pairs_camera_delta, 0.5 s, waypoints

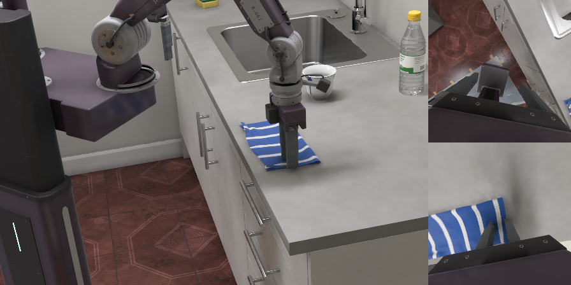R 168 36 1588, 9 88 46, 22 44 -87, 28. L -173 -247 1951, 8 89 46, 83 19 -52, 110. Camera 787, -9 -89 -46

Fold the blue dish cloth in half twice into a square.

R: position x=+1 y=+3 z=+2 grip=-20 | L: position x=+0 y=+0 z=+0
